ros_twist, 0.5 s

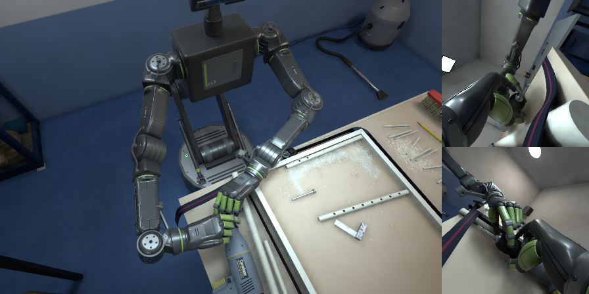R 626 -225 988, 10 64 -76, 10 75 65, 32, tips 15 14 124, 15 79 125, 6 43 71, -10 40 62, -22 40 55. L 597 -217 985, 58 -50 -64, 5 81 -58, 36, tips 14 -11 124, 15 -80 126, 6 -44 71, -10 -40 62, -21 -39 56. Camera 799 -320 1743, -48 21 -85, 41 91 -1

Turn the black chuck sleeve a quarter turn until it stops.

right_twist: {linear: {x: 0.000, y: 0.000, z: 0.000}, angular: {x: 0.00, y: 0.00, z: 0.00}}
right_gripper: {position: 0.031}
right_thumb: {thumb_x: 0.000, thumb_y: 0.002, thumb_z: 0.000}
right_index: {index_x: 0.000, index_y: 0.000, index_z: 0.000}
right_middle: {middle_x: 0.000, middle_y: 0.001, middle_z: 0.002}
right_ring: {ring_x: 0.000, ring_y: 0.000, ring_z: 0.003}
right_little: {little_x: 0.001, little_y: -0.002, little_z: 0.005}
left_twist: {linear: {x: -0.002, y: -0.004, z: 0.000}, angular: {x: 0.73, y: -0.32, z: -0.04}}
left_gripper: {position: 0.033}
left_thumb: {thumb_x: 0.001, thumb_y: -0.003, thumb_z: 0.000}
left_index: {index_x: 0.000, index_y: 0.000, index_z: 0.000}
left_middle: {middle_x: 0.000, middle_y: 0.001, middle_z: 0.004}
left_ring: {ring_x: 0.000, ring_y: 0.000, ring_z: 0.003}
left_little: {little_x: -0.001, little_y: 0.001, little_z: 0.002}
